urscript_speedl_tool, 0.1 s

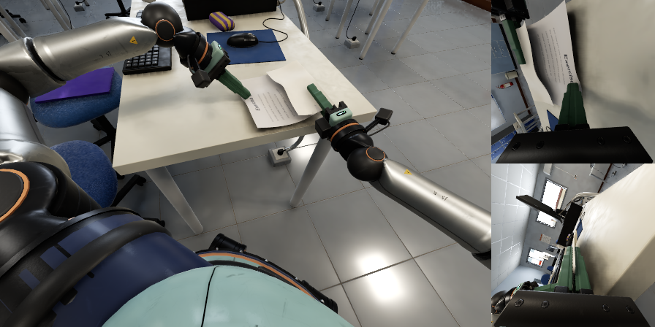R 167 309 428, -27 0 96, 28 96 8, 2. L -2 326 441, 64 75 18, -73 66 -19, 0. Camera 1084, 0 83 56, 100 0 0

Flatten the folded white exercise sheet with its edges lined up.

speedl(in_tool([0.000, 0.000, 0.000, 0.00, 0.00, 0.00]), a=5) # right
rq_move(255) # right
speedl(in_tool([0.000, -0.010, 0.011, 0.00, 0.00, 0.00]), a=5) # left
rq_move(254) # left
